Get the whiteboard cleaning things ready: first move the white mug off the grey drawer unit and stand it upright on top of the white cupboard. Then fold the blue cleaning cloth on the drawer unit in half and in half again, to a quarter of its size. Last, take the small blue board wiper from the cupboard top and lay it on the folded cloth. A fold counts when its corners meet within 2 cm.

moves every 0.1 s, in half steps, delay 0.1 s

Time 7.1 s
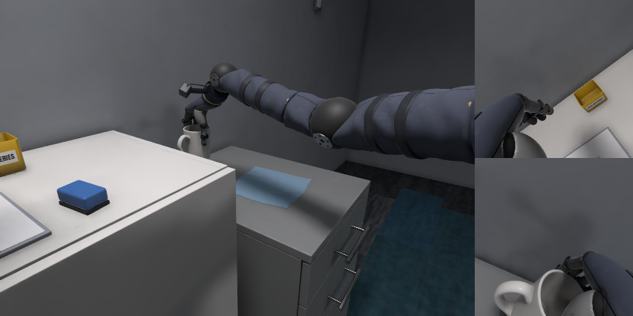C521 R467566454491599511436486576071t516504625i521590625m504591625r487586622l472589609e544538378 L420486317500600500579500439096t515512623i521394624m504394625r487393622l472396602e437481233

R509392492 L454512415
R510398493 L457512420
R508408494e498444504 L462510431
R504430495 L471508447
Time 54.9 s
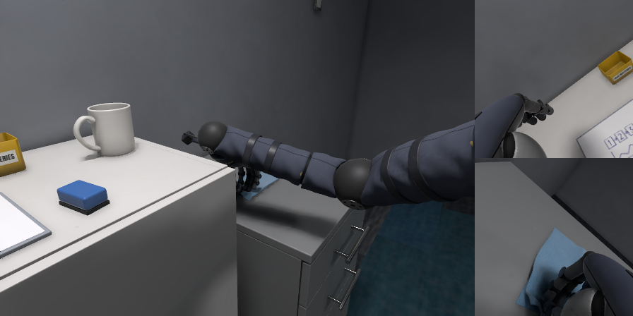C521 R499599427504600508556491583000t516543622i521556624m504558624r487555621l472557609e555566369 L405490290500600500579500439096t515512623i521394624m504394625r487393622l472396602e432489210

R503500501m500498500
R503496501r500499500
R501490502i500497499
R502484503498502501500r500499500
R505478507495504503500m500499500
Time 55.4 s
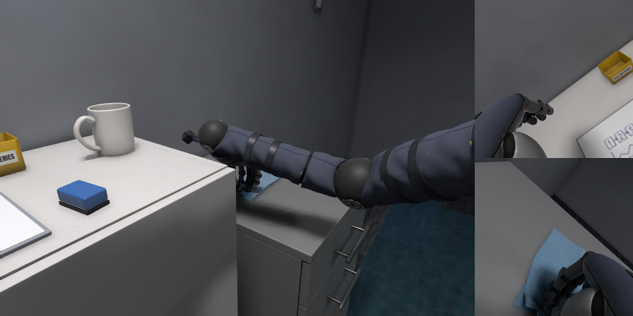C521 R499598427505600507556491583000t516544621i521555624m504556624r487554621l472555609e555566369 L405490290500600500579500439096t515512623i521394624m504394625r487393622l472396602e432489210

R507476510495504503500t501502500
R507478510495504503500t500494503i500501501m500499501r500497500l500496500
R506484505497504502500t500496503i500499501m500497501r500495500l500494500
R502492503498502501500t500499502i500498501m500496501r500498500l501498500
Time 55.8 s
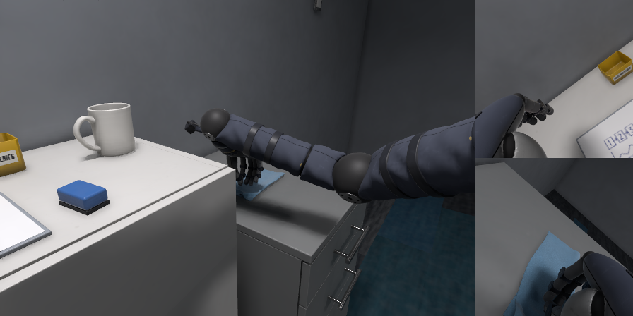C521 R500593429503600503558496581000t515543622i521555624m504556625r487553622l472554609e555564370 L405490290500600500579500439096t515512623i521394624m504394625r487393622l472396602e432489210

Rt500503501i500497501m500495500
Rt500501500i500498500m500499500
Rt500506498i500496499m500498499l500501500
Rt501510496i500494497m500497498
